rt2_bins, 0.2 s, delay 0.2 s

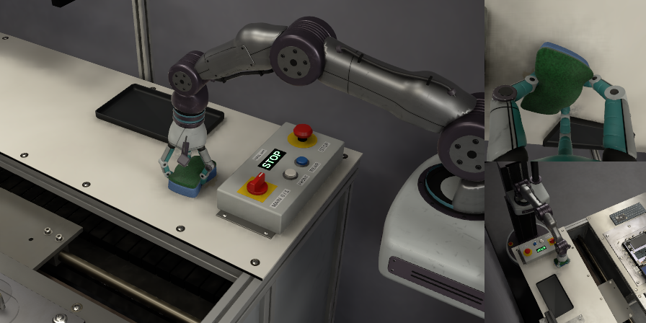R 577 52 22, 10 1 -99, 99 0 10, 53, tips 0 -40 123, 25 14 123, -27 15 122. Camera -61 881 836, 41 -68 -60, -85 -53 1

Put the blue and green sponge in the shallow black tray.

0 129 127 130 128 126 128 174 128 128 128 127 128 128 128 128 128
